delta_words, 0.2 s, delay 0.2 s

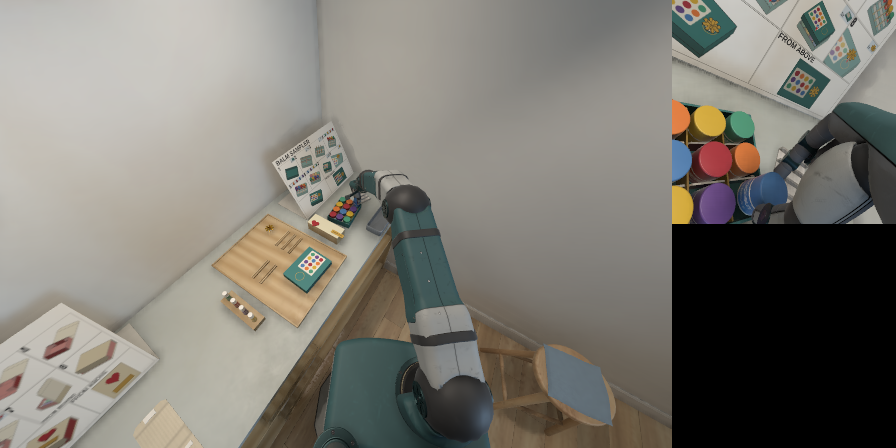R 98 745 755, 14 99 4, -30 0 95, 16, tips 15 24 124, 16 66 125, 6 45 65. Base. Head 9 51. Camera 815, 0 78 63, 100 0 0

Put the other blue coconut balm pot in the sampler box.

R down 25 tipaway 0 close 15t501507498i500494499m500500500 B500500500
